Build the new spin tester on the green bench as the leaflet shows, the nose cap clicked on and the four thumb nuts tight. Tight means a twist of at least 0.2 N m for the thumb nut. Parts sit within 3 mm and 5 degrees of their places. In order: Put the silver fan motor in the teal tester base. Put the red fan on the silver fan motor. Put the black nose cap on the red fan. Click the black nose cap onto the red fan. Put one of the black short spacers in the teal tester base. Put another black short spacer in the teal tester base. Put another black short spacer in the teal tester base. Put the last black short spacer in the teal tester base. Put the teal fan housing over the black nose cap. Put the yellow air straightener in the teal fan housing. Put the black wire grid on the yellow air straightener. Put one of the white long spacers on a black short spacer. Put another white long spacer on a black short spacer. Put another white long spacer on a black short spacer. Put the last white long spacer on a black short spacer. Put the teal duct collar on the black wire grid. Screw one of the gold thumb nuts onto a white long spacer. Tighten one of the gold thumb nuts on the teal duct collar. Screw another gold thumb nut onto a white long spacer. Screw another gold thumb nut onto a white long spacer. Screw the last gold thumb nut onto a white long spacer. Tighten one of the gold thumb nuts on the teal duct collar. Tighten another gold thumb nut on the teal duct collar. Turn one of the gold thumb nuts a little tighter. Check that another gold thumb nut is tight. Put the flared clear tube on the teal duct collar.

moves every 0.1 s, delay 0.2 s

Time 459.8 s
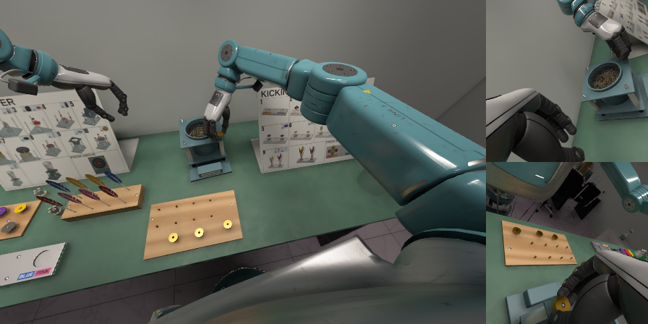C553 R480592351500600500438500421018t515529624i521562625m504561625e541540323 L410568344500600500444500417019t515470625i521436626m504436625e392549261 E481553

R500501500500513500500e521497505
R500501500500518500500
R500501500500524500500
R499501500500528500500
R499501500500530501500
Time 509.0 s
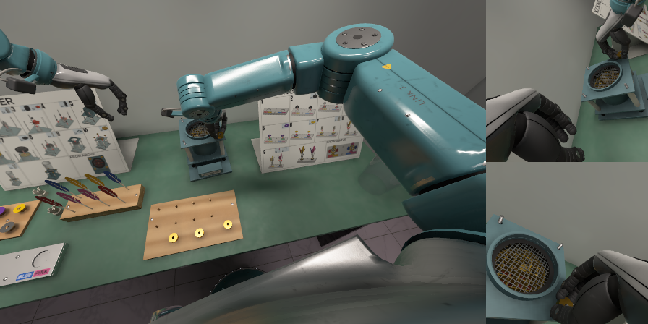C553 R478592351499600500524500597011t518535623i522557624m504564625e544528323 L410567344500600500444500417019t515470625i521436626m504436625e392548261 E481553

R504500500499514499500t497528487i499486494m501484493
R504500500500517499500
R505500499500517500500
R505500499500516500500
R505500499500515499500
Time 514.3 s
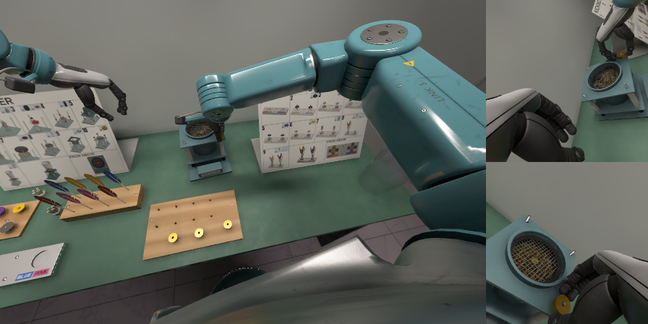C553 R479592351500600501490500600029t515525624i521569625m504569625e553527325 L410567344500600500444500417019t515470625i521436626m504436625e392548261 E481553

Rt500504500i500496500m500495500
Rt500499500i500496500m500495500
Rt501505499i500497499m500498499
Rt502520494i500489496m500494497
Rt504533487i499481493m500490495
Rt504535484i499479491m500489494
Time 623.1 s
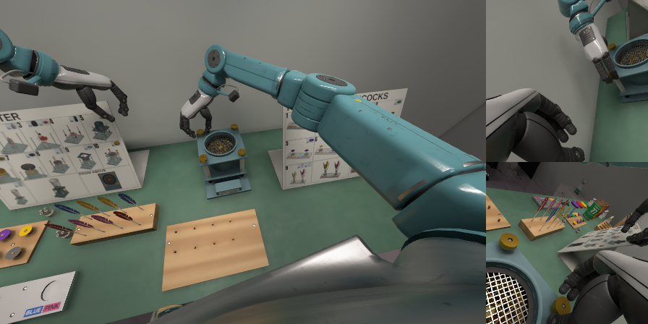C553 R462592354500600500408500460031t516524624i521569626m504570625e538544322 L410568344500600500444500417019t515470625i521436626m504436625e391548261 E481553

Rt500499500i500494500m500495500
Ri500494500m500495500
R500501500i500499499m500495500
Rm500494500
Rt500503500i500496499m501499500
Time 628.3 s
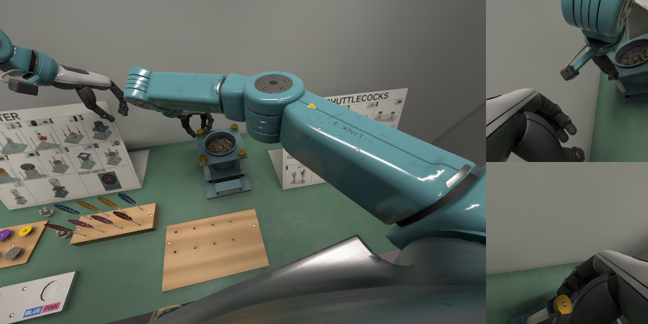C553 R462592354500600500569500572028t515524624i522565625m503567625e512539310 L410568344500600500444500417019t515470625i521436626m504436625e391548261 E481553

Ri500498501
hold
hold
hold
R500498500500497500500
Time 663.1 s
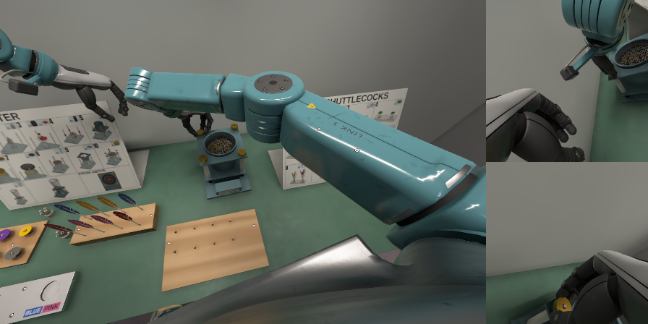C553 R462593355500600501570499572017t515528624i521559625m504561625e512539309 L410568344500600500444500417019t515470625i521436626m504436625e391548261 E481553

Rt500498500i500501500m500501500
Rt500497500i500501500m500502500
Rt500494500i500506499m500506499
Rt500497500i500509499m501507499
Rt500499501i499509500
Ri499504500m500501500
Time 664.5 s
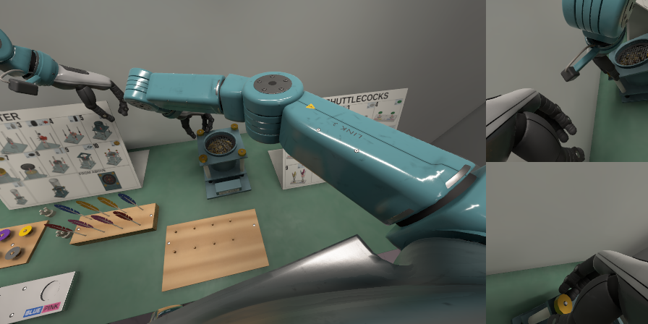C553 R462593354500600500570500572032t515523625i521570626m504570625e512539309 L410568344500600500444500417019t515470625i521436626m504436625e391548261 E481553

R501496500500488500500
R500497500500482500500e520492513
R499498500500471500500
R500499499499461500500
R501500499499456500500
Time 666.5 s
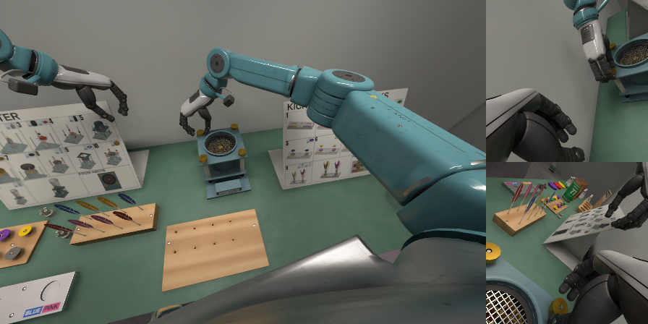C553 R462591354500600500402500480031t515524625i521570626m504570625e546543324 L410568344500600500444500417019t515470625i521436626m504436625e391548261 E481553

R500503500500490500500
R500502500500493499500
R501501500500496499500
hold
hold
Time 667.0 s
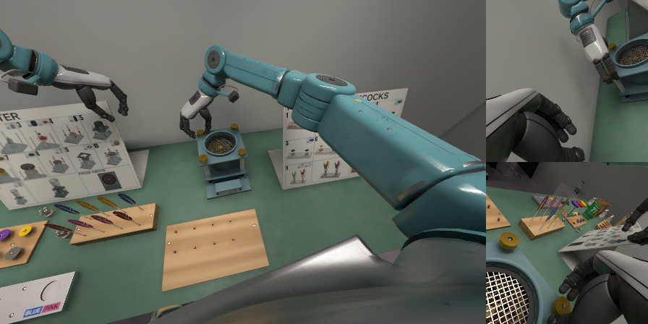C553 R462592354500600500409500460031t515524625i521570626m504570625e538544322 L410568344500600500444500417019t515470625i521436626m504436625e391548261 E481553

Rt500502500i500498500
Rt500506500i500494500m500496501
Ri500494500
Rt500506500i500494500m500495500
Rt500500499i500494500m500494500
Ri500498499m500494499
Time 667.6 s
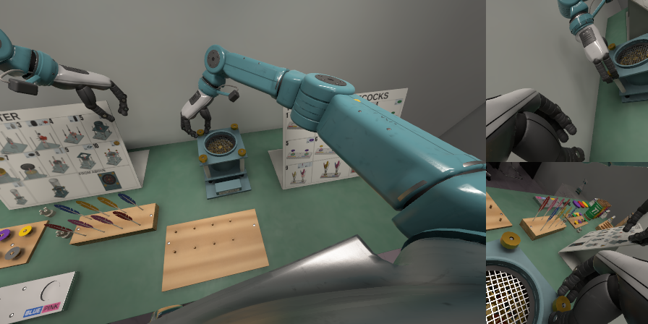C553 R462592354500600500409501459023t515527625i521564626m504567626e537544322 L410568344500600500444500417019t515470625i521436626m504436625e391548261 E481553

Ri500499499m500494499
R500501500t500503499i500497499m500499499
Rt501510498i499493498m500499499
R500500500t501514497i499491498m501497499
hold
Rt501512497
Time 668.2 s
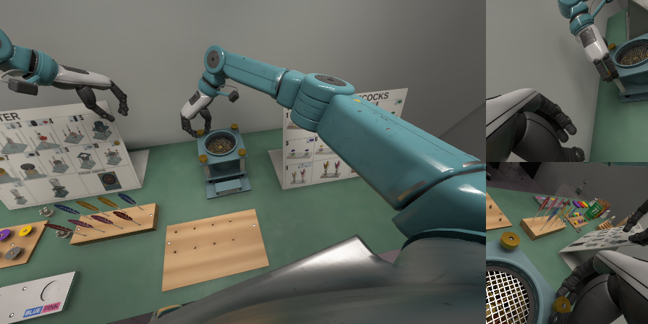C553 R462593354500600500409500459019t515527624i521561625m504562625e537544322 L410568344500600500444500417019t515470625i521436626m504436625e391548261 E481553

R500500500500501500500
R500500500500505500500i500491497m500496498e507497502
R500501500500509500500
R499501500500514500500t501513497
R499501500500519500500t502513497
R499500501500524500500t502512497i499493498m500497499
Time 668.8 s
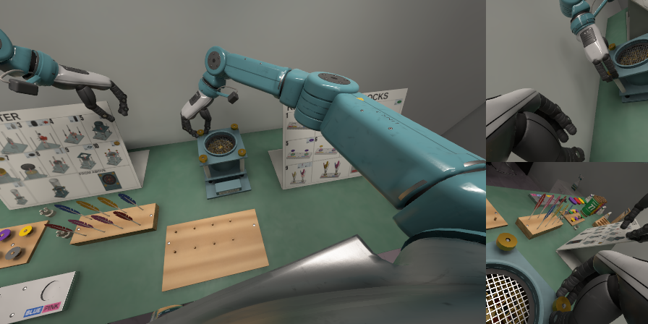C553 R462593354500600500406500465018t515528624i522560625m504561625e540544323 L410568344500600500444500417019t515470625i521436626m504436625e391548261 E481553

R499500501501527501500t502514497
R499500500500528501500t503515496i499491497m500496498e520488503
R499500500500529501500t503517495
R499500500500529500500i499490497m500495498
R500500501500529500500
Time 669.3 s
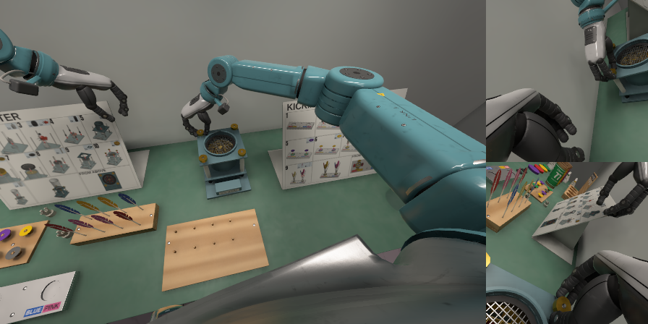C553 R462593354500600501400500508018t514528624i522560625m504561625e551541325 L410568344500600500444500417019t515470625i521436626m504436625e391548261 E481553

R500500501499530500500
R500500501500530501500
R500500501500529500500t502513496i499492497
R500500501500529500500t502511497i499493497m500495498
R500500501500530500500i499493498m500496499
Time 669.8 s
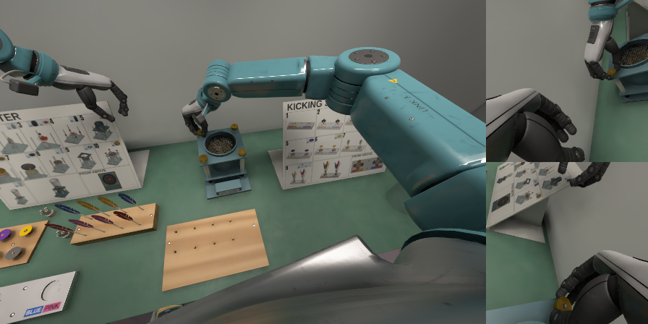C553 R462593354500600501418500557016t515529624i522559625m504562625e552535325 L410568344500600500444500417019t515470625i521436626m504436625e391548261 E481553

R500500500500530500500t501510498e482496498
R500500500500529500500i499493498
R500501500500529500500t501511497i499492497m501495498
R500501500500529500500t501513497i499491497m501494498
R500501500500529500500t501511497i499493497e474499493
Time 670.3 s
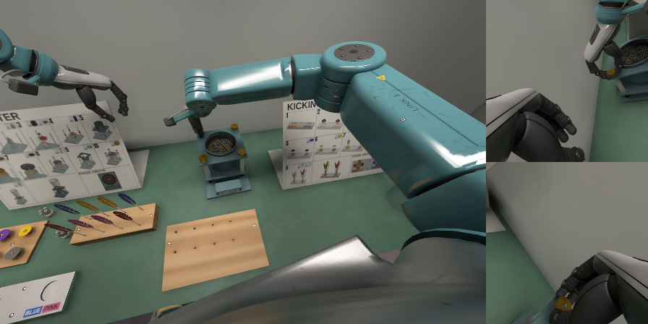C553 R462593354500600501459500591017t515529624i522560626m504562626e544533324 L410568344500600500444500417019t515470625i521436626m504436625e391548261 E481553

R500500500500529500500t502513496i499492497
R500500499500529500500t502514496i499491497m500493497
R500500499500529500500
R500500499500529500500
R500500499500529500500e472511487
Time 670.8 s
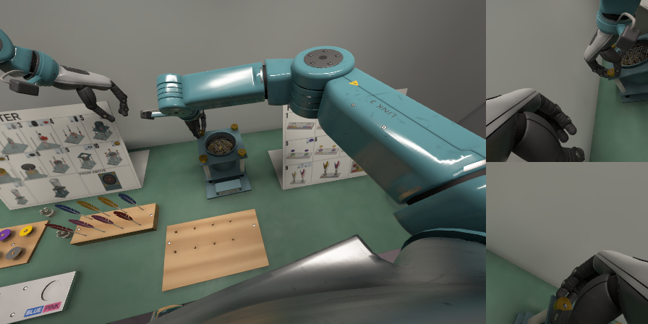C553 R461593355500600501511499599016t515530624i522560625m504562626e531534320 L410568345500600500444500417019t515470625i521436626m504436625e391548261 E481553

R500500499499528500500
R500500499499524500500
R500500498500519500500
R500500498500514500500
R499500498499509500500
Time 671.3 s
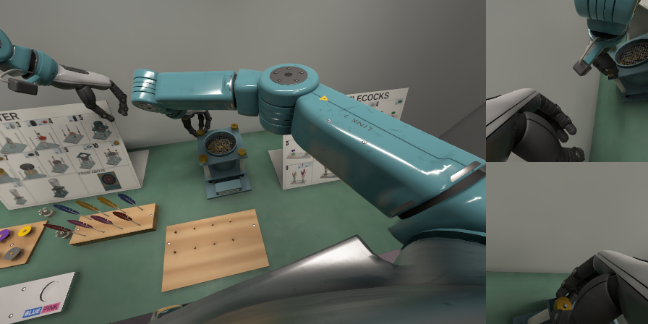C553 R462592355500600500558500582016t515530624i522559625m504562625e517538313 L410568344500600500444500417019t515470625i521436626m504436625e391548261 E481553

R499500498499505500500
hold
hold
Rt502512496i499491497
Rt501506499i499496499m500497499
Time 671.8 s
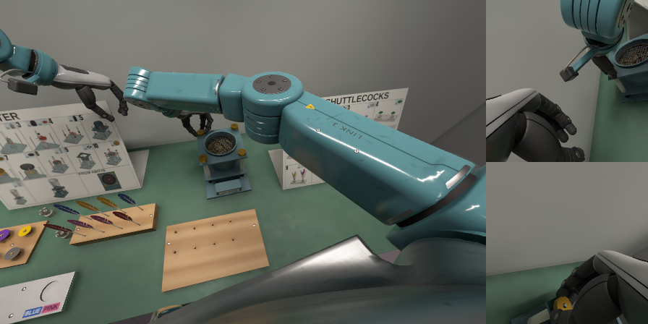C553 R462592355501600500570499571016t515530624i522560625m504562625e511539309 L410568344500600500444500417019t515470625i521436626m504436625e391548261 E481553

Rt500499500i500501500m500501500
Rt500499500i500501500
Rt500498500i500501500m500501500
Rt500498500i500501500m500502500
Rt500496500i500503500m500504500
Ri499507499m500505499
Rt500498500i499507499m500503499
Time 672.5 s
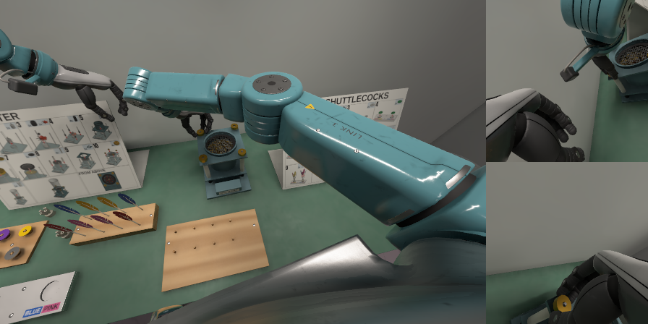C553 R462592354501600500570499572022t515527624i522563626m504566626e511539309 L410568344500600500444500417019t515470625i521436626m504436625e391548261 E481553

Ri499504499
Ri500501500
Ri500499500
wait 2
R500500500501496500500
R500500500501492500500
R501499500500487500500
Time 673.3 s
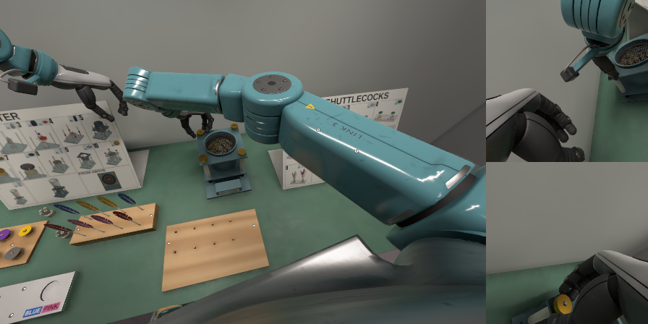C553 R462592354501600500570500572030t515525624i521569625m504569625e511539309 L410568344500600500444500417019t515470625i521436626m504436625e391548261 E481553

R501499500500483501500
R501499500500482501500
R501499500500482500500
R500499499500482500500
R500499499500481500500e520494509
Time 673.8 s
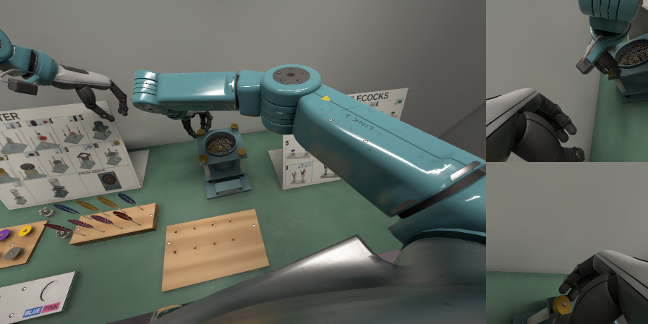C553 R462592354500600501550499587030t515525624i521569625m504569625e520538315 L410568344500600500444500417019t515470625i521436626m504436625e391548261 E481553

R501499500500481500500
R501499500500482500500
R500499500500482501500m500499500
R500499500500482501500
R501499500501482500500
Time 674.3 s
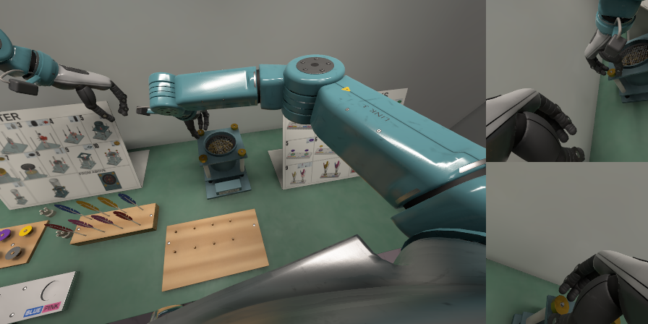C553 R462592354500600502518499598030t515525624i521569625m504569625e530536320 L410568344500600500444500417019t515470625i521436626m504436625e391548261 E481553

R501499500501482500500
R500499500500482500500e518496504
R500499500500481501500
R500500500500481501500
R501501500500482500500
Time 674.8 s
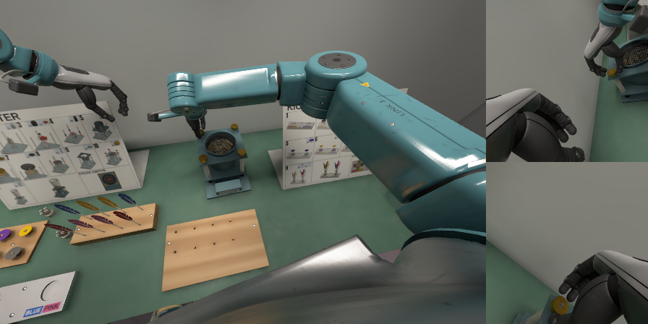C553 R462591354499600502485498599029t515525624i521569625m504569625e540535323 L410568344500600500444500417019t515470625i521436626m504436625e391548261 E481553

R501500500500482500500
R500500500500482500500
R500500500500482501500
R500500500500482501500e513498501
R500501500500482500500
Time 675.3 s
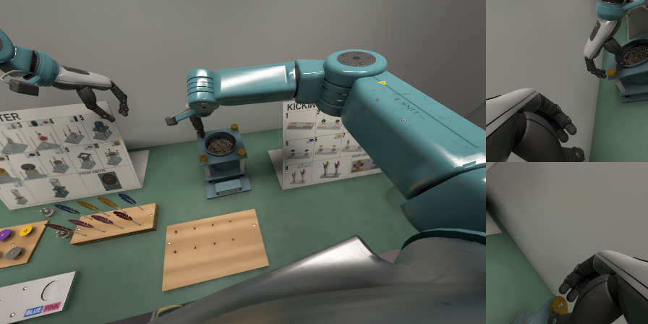C553 R462591354498600502455497589029t515525624i521569625m504569625e548536325 L410568344500600500444500417019t515470625i521436626m504436625e391548261 E481553

R500500501500482500500
R500501501500481500500
R500501501500481500500
R500501499500482500500
R501501500500482501500
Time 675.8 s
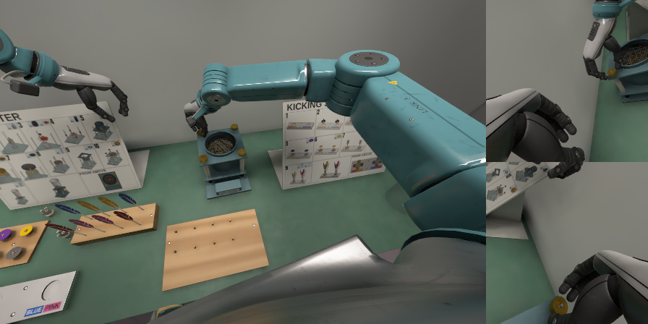C553 R462592355497600502426497567029t515525624i521569625m504568625e554536325 L410568345500600500444500417019t515470625i521436626m504436625e391548261 E481553

R501501500501481501500
R500501501501481500500
R500502500500482500500
R500502500500482500500
R500502500501481500500
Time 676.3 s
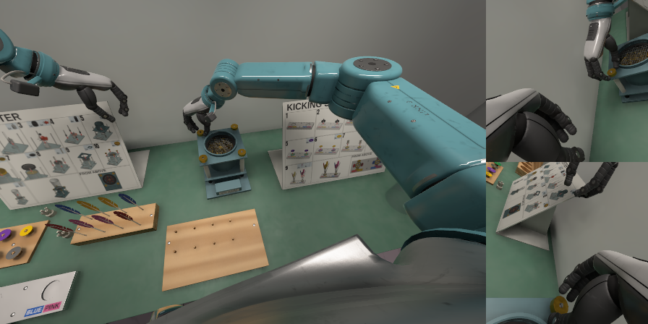C553 R462592355496600501408496539028t515526624i521569625m504568625e556539325 L410568345500600500444500417019t515470625i521436626m504436625e391548261 E481553

R500501500501481500500e493505500
R500502500500482500500
R500501501500482500500
R500501500501485500500
R500501500501489500500
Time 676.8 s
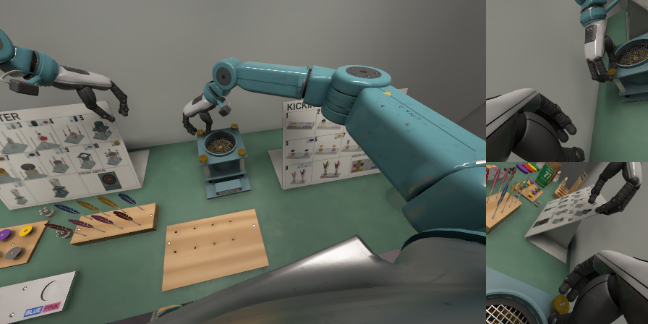C553 R462593355495600500400495506029t515525624i521569625m504568625e553542325 L410568344500600500444500417019t515470625i521436626m504436625e391548261 E481553

R499501500500494500500
hold
hold
hold
hold
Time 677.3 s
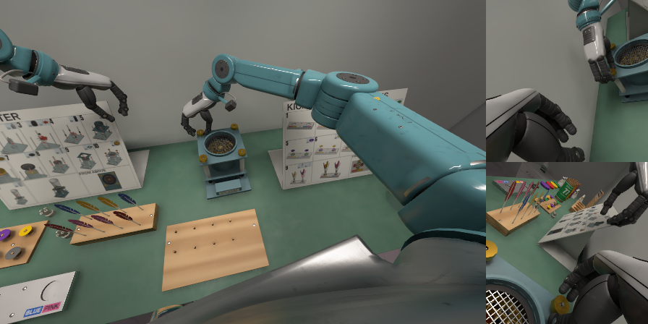C553 R462593355495600500401495489029t515525624i521569625m504568625e549544324 L410568344500600500444500417019t515470625i521436626m504436625e391548261 E481553

R501501500
hold
R501502501
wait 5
Rm500499500
Rt500504500i500496500m500496500
hold
Ri500496500m500496500
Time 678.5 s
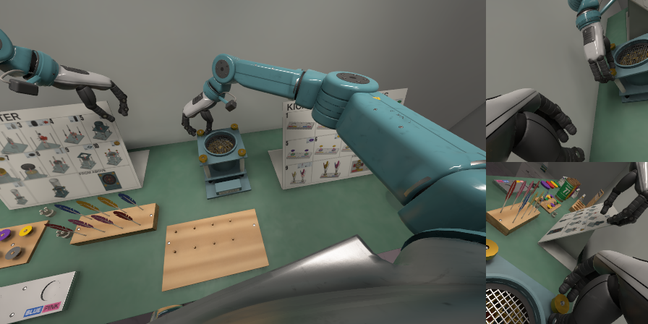C553 R462593355496600500401496489029t515525624i521569625m504568625e549544324 L410568344500600500444500417019t515470625i521436626m504436625e391548261 E481553

Rt500503500i500496500m500496500
Rt500503500i500496500m500496500
Rt500504500i500496500m500496500
R500502500t500504500i500495500m500495500
Rt500504500i500495500m500495500
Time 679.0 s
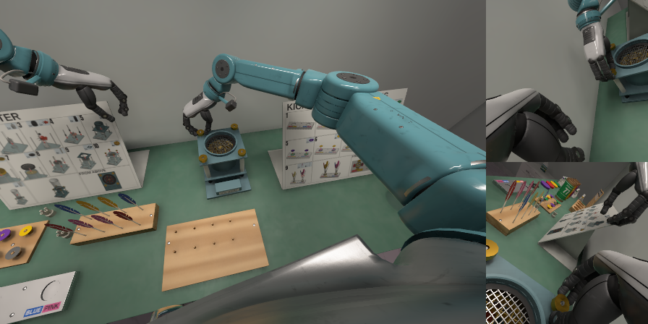C553 R462593355496600500401496489020t515528624i521564625m504562625e549544324 L410568344500600500444500417019t515470625i521436626m504436625e391548261 E481553

Rt500499500i500494500m501495500
Ri500498500m501494500
Rt501499500m500494500
Rt501504499i499494498m500498499
R500502498500501500500t502515496i498487496m501497497
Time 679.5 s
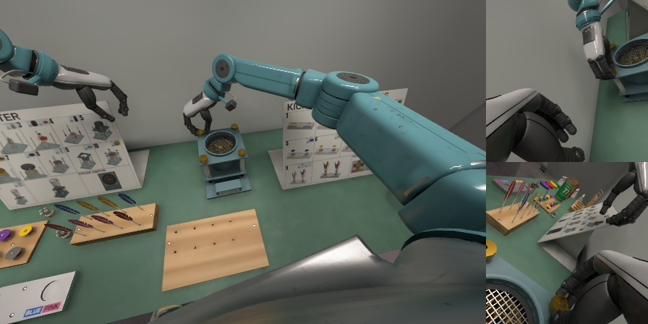C553 R462593355495600500401495489015t514528624i522560626m504556626e549544324 L410568344500600500444500417019t515470625i521436626m504436625e391548261 E481553

R500502498500506500500t502524492i498481493m501495496
R501502499500512500500t503525491i498480492m501493496
R501501498500515501500
R500501498500516500500
R500501498499516500500t506522492i500478492e508489501
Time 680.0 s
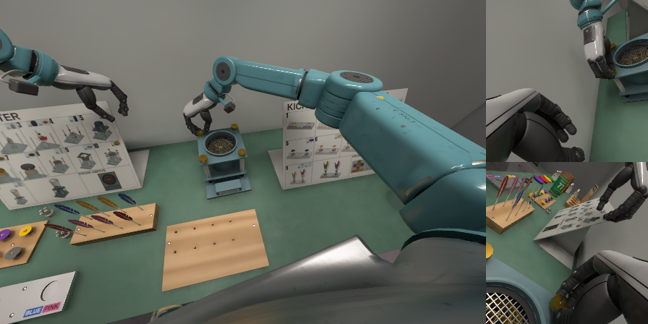C553 R462593355495600501400495498006t512534623i521559626m504551623e552544324 L410568344500600500444500417019t515470625i521436626m504436625e391548261 E481553

R500501497499515500500i501478491m500495498
R500501497500509500500t507523491i502477491
R499502495499503500500t507521492i501477491m500495498
Rt508516494i494477490
Rt508514495i489481493m500494498
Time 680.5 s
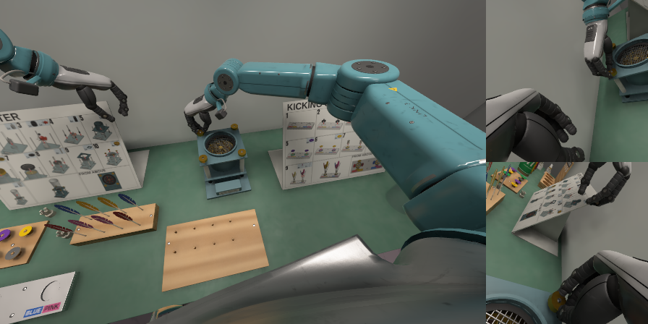C553 R463593356495600503403494524000t510541621i526559627m504547622e555539325 L410568344500600500444500417019t515470625i521436626m504436625e391548261 E481553

Ri491479492
R500502496i498476490m501494497
Rm502492495
Rt510504499i498485493m501496497
Rt507491504i499501499m500507500
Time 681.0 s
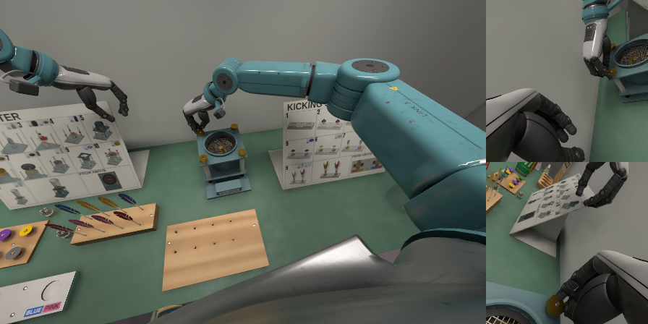C553 R462592356494600503403494524000t506548619i522557627m503552625e555539325 L410568344500600500444500417019t515470625i521436626m504436625e392548261 E481553

Rt508479506i500510499m500514500
Rt509476507i500511499m500513501
Rt510472507i499510499m500509500
Rt512473506i499504500
Rt514476504
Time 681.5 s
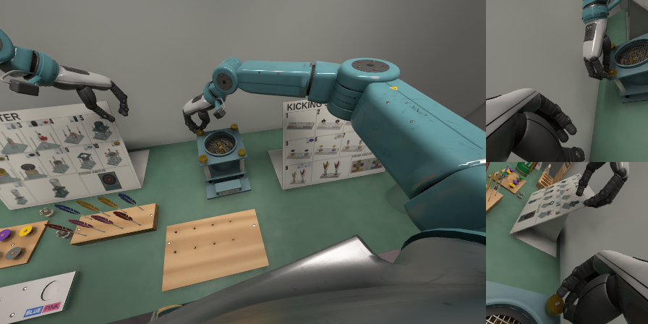C553 R462592356494600503403494524006t506543619i522564626m504564625e555539325 L410568344500600500444500417019t515470625i521436626m504436625e391548261 E481553

Rt507492501i500499500
Rt502500500
Rt499502500
Rt499502500
hold
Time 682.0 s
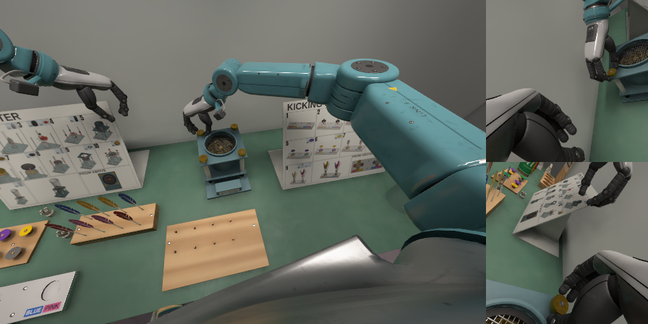C553 R462593355495600502403495524030t517523624i521568625m504568625e555539325 L410568344500600500444500417019t515470625i521436626m504436625e391548261 E481553

hold
R500501500500497500500
R500501500500493500500
R499500500500488500500
R499500499500484500500
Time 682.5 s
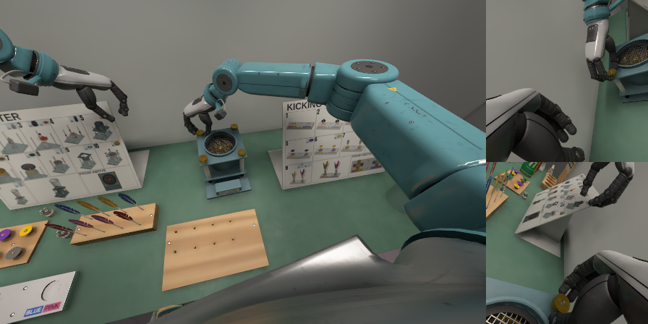C553 R463593355496600501402496521027t516526624i521568625m504568625e555539325 L410568345500600500444500417019t515470625i521436626m504436625e391548261 E481553

R500500499500483501500
R500501500500483501500t499500500
R500501501500486500500
R500502500500490500500
R500502500500494500500
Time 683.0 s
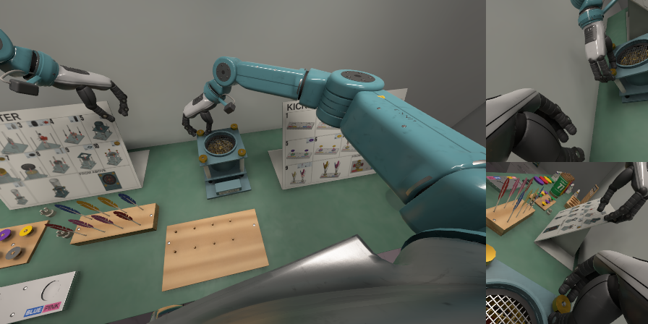C553 R462593354495600500400495493028t516526624i521568625m504568625e551543325 L410568345500600500444500417019t515470625i521436626m504436625e391548261 E481553

hold
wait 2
R499502500
hold
R499502500
hold
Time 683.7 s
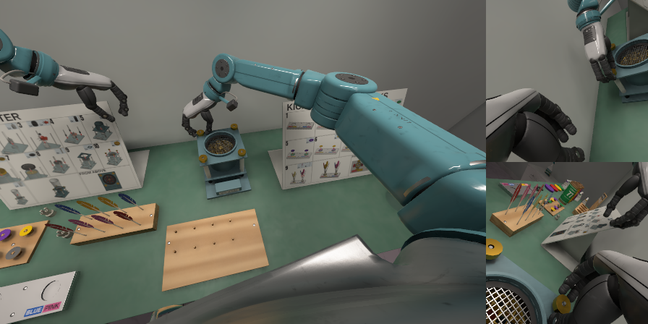C553 R462593354496600499401496486028t515525624i521568625m504568625e548544324 L410568345500600500444500417019t515470625i521436626m504436625e391548261 E481553

hold
Rt500502500i500497500m501497500
Rt500504500i500495500m501495500
Ri500495500m500495500
Rt500504500i500495500m500495500
Rt500504500i500494500m500495500
Ri500494500m500495500
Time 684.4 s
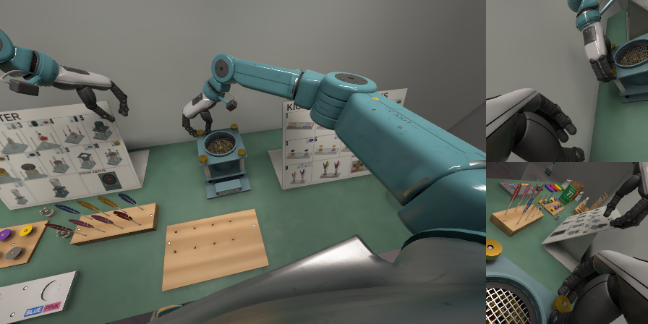C553 R462593354496600499401496486021t515528624i521564626m504564625e548544324 L410568345500600500444500417019t515470625i521436626m504436625e391548261 E481553

Rt500504500i500494500m500494500
Rt500504500i500493499m500494499
Rt500505500i499499499m501499499
Rt501505499i499494498m501497499
R499503500500504500500t501514496i498488496m501494498
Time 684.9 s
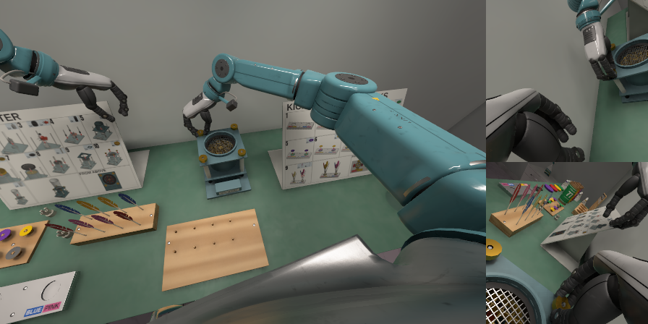C553 R462593354495600499401495486012t515531625i522558626m503558626e548544324 L410568345500600500444500417019t515470625i521436626m504436625e391548261 E481553

R499503500500510501500t502522492i498482493m501490496
R499503500500514501500t502524491i498482493m501490496e513494502
R500503500500516500500
R500502501500516500500
R499502501500516500500
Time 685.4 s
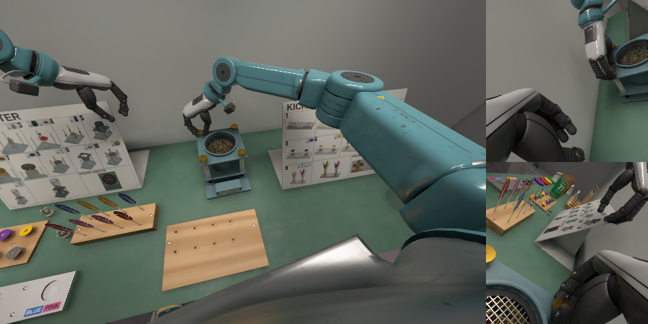C553 R462593354495600500400495498008t515533624i522555626m504556626e552543325 L410568345500600500444500417019t515470625i521436626m504436625e391548261 E481553

R499502501500512500500t504524491i497484493m501490495
R499502501500506500500t504521493i497486494m501490496
R500502501t505523492i497484493m501490495
Rt505524491m501489495
Rt505525491i499483493
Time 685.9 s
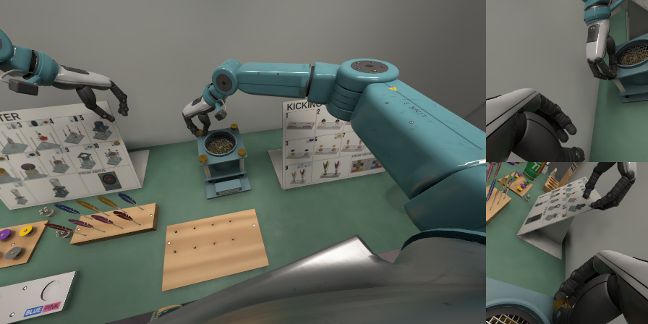C553 R462593354495600501402495520008t513533624i522554626m503557626e555539325 L410568344500600500444500417019t515470625i521436626m504436625e391548261 E481553

hold
hold
Ri498482492
hold
hold
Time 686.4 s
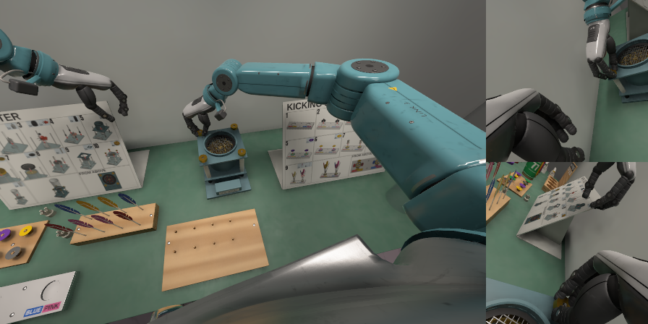C553 R462593354495600501402495520007t515533624i522555626m502556626e555539325 L410568344500600500444500417019t515470625i521436626m504436625e391548261 E481553

hold
R500502502500507500500
R500502502500513500500
R500502502500516500500
R500502502500516500500
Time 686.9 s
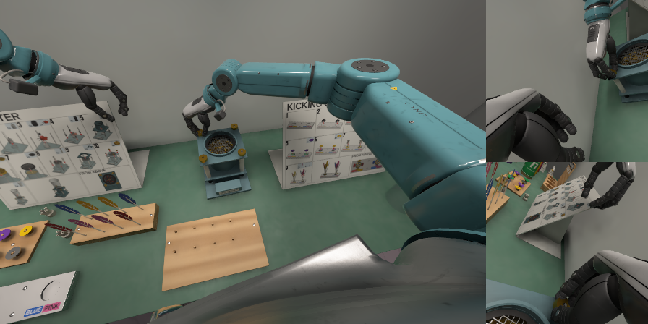C553 R462593354495600501403495524008t515533624i521555626m502556626e555539325 L410568344500600500444500417019t515470625i521436626m504436625e391548261 E481553

R500502502501516500500
R500502502501515500500e498493500
R500502502500510500500
hold
Rm502489495
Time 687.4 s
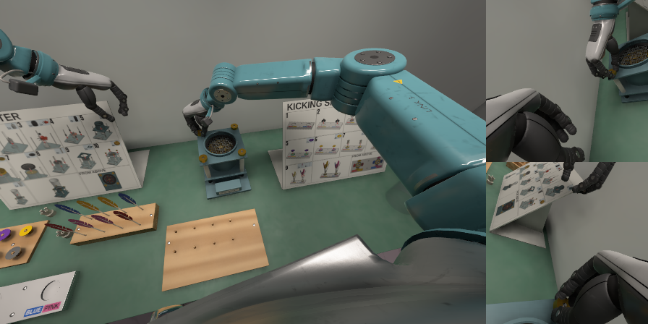C553 R462593354496600503413495550007t514533624i521555626m502556626e555535325 L410568344500600500444500417019t515470625i521436626m504436625e391548261 E481553

hold
hold
hold
hold
hold
